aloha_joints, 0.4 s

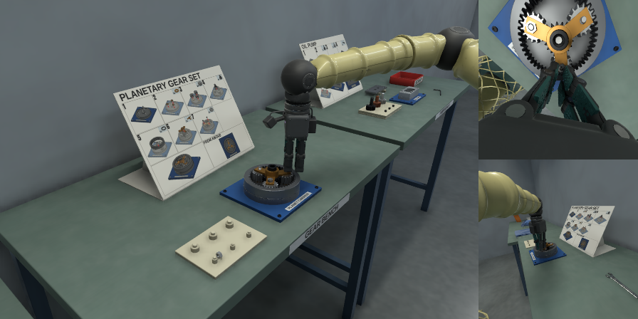R joints 110 45 74 110 103 85 30, 696 -161 83, -1 -1 -100, 53 -85 0, 12. Torso joints 538. Base. Camera 292 634 530, 53 -72 -44, -81 -59 0
[1.924, 0.787, 1.300, 1.914, 1.802, 1.484, 0.518, 0.11, 0.538, 0.000, 0.000, 0.000]

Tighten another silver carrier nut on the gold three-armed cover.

[1.961, 0.757, 1.256, 1.917, 1.817, 1.446, 1.342, 0.00, 0.538, 0.000, 0.000, 0.000]
